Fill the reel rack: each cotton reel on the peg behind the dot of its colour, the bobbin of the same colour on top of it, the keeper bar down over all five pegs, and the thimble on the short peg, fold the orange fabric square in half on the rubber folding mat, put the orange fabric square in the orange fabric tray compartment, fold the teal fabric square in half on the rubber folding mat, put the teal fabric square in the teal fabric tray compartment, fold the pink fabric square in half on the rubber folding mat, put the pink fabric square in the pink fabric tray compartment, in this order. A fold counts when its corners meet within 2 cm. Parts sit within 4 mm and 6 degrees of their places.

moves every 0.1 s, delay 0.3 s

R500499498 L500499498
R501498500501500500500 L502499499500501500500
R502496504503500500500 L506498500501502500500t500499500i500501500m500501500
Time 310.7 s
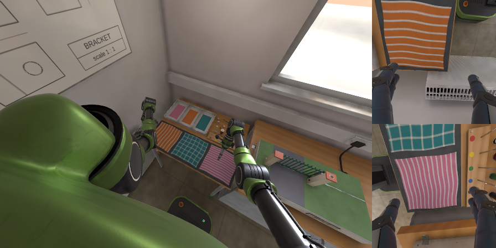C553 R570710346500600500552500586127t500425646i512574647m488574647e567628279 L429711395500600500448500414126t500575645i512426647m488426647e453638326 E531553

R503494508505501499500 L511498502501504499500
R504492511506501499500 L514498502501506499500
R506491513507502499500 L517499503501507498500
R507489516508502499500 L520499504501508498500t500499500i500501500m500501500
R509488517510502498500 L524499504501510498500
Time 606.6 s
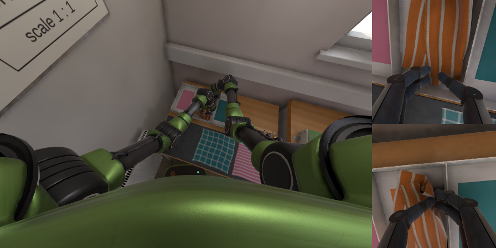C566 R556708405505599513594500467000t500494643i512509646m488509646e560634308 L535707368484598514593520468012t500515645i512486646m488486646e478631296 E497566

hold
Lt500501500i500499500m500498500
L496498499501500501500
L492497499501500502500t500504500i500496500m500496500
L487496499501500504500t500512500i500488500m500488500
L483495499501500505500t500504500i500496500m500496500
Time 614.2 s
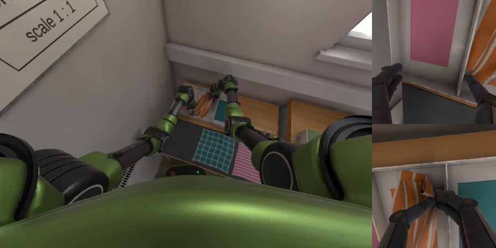C566 R556708405505599513594500467000t500494643i512509646m488509646e560634308 L498708376470594516589534469118t500568645i512433647m488432647e465637295 E497566

hold
L499499499
Lt500500501
hold
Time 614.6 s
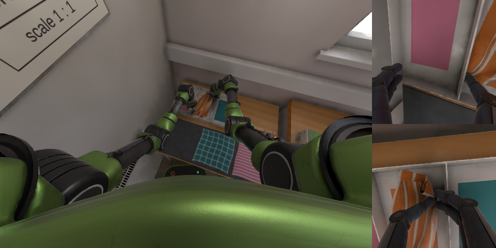C566 R556708405505599513594500467000t500494643i512509646m488509646e560634308 L498708378469594516589534469118t500568645i512433647m488432647e465636296 E497566

hold
L499500499
hold
L499498499
L499496499t500500499
L499492499
L500487501
L501485504
L503487510501501500500
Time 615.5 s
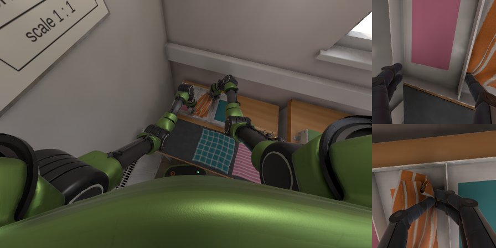C566 R556708405505599513594500467000t500494643i512509646m488509646e560634308 L498708378469594516589534469118t500568646i512433647m488432647e465636296 E497566

L505492515
L506496519502501499500
L506498519
L506499518502501499500
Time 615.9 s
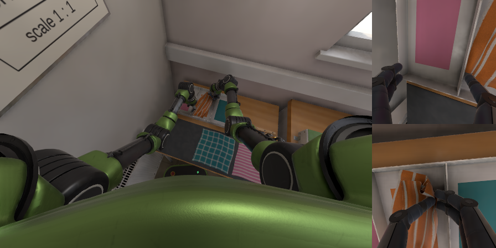C566 R556708405505599513594500467000t500494643i512509646m488509646e560634308 L499703380469594517589535469118t500568645i512433647m488432647e466634298 E497566

L506500518502501499500
L506503516
L505506514
L503507509
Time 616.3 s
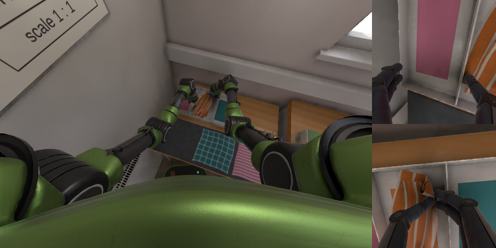C566 R556708405505599513594500467000t500494643i512509646m488509646e560634308 L501703387470594518589534469118t500568645i512433647m488432647e468630303 E497566

L500507504
L499504500
hold
hold
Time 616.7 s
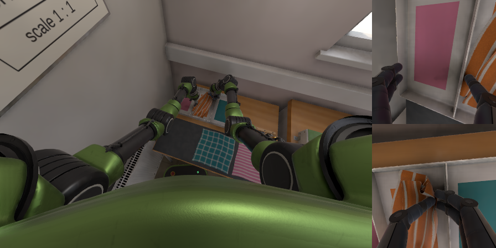C566 R556708405505599513594500467000t500494643i512509646m488509646e560634308 L504705393470594519589534469118t500568645i512433647m488432647e471622311 E497566

L500500498
L501501498
L501502498
L500502497
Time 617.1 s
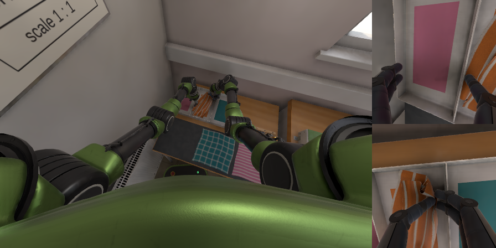C566 R556708405505599513594500467000t500494643i512509646m488509646e560635308 L504706393471594520589534469118t500568645i512433647m488432647e471621311 E497566

hold
hold
hold
hold
